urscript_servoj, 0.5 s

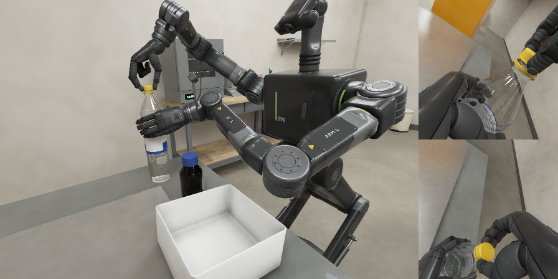R joints 142 39 -109 94 -87 86 -114, 517 -209 332, 0 1 -100, 96 -28 -1, 22, tips 15 29 124, 23 67 125, 6 67 125, -10 43 56, -22 42 51. L joints 72 -3 -69 96 2 -73 139, 527 -225 218, 41 -86 -31, -90 -43 -1, 59, tips 15 -9 125, 21 -84 127, 4 -82 126, -13 -85 121, -28 -87 109. Torso joints 252. Camera 679 447 384, -46 -82 -35, -86 51 -5
servoj([2.4764, 0.6828, -1.9031, 1.6349, -1.5195, 1.4927, -1.9817]) # right
rq_move(196) # right
set_thumb([0.015, 0.029, 0.124]) # right
set_index([0.023, 0.067, 0.125]) # right
set_middle([0.006, 0.067, 0.125]) # right
set_ring([-0.010, 0.043, 0.056]) # right
set_little([-0.022, 0.042, 0.051]) # right
servoj([1.2518, -0.0594, -1.1995, 1.6809, 0.0331, -1.2782, 2.4198]) # left
rq_move(99) # left
set_thumb([0.015, -0.009, 0.125]) # left
set_index([0.021, -0.084, 0.127]) # left
set_middle([0.004, -0.082, 0.126]) # left
set_ring([-0.013, -0.085, 0.121]) # left
set_little([-0.028, -0.087, 0.109]) # left
set_torso([0.252])

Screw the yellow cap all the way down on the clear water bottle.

servoj([2.4872, 0.3029, -2.1311, 1.2758, -1.3304, 1.9332, -1.1354]) # right
rq_move(236) # right
set_thumb([0.020, 0.067, 0.105]) # right
set_index([0.021, 0.044, 0.117]) # right
set_middle([0.006, 0.048, 0.117]) # right
set_little([-0.021, 0.041, 0.052]) # right
servoj([1.2544, -0.0614, -1.1975, 1.6804, 0.0373, -1.2807, 2.4178]) # left
rq_move(138) # left
set_thumb([0.013, -0.043, 0.120]) # left
set_index([0.021, -0.077, 0.127]) # left
set_middle([0.004, -0.065, 0.121]) # left
set_ring([-0.013, -0.075, 0.120]) # left
set_little([-0.027, -0.083, 0.110]) # left
